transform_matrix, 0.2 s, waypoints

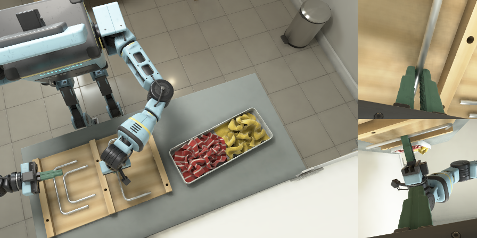R 545 -112 166, 8 97 -21, -100 8 0, 0. L 579 79 53, 0 -14 -99, 1 -99 14, 9. Base. Camera 840 216 1205, -32 15 -94, 34 94 4
right matrix: -0.017 -0.997 0.080 0.545 -0.211 0.082 0.974 -0.112 -0.977 0.000 -0.212 0.166; gripper: 0.000
left matrix: 1.000 0.012 0.001 0.579 0.012 -0.990 -0.141 0.079 -0.001 0.141 -0.990 0.053; gripper: 0.009
base: 0.000 0.000 0.000

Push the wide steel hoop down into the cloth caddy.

left matrix: 1.000 0.013 0.000 0.579 0.012 -0.990 -0.140 0.080 -0.002 0.140 -0.990 0.053; gripper: 0.000
